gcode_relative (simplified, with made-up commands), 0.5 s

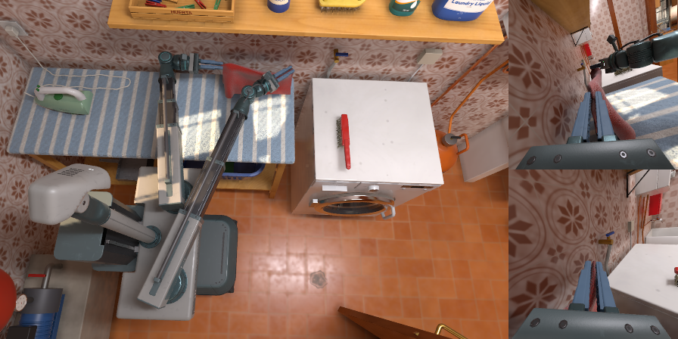R 513 750 197, 78 62 -7, 59 -77 -26, 8. L 197 757 198, 100 0 -6, -2 -97 -26, 8. Camera 348 -144 1400, 1 33 -95, 100 3 2

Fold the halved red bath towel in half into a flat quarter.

T1 G91 G1 X-0.3 Y0.0 Z0.2 A0.1 B-0.3 C0.2 S5.2
T2 G91 G1 X0.0 Y0.0 Z0.0 A0.0 B0.0 C0.0 S5.9
